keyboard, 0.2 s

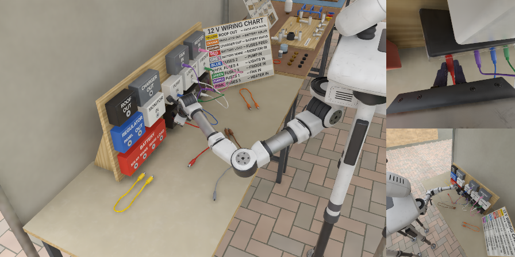R -105 985 1344, -21 82 54, 42 -42 81, 16. Base. Camera 1051, -3 61 79, 100 4 0

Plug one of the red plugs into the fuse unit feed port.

> z12
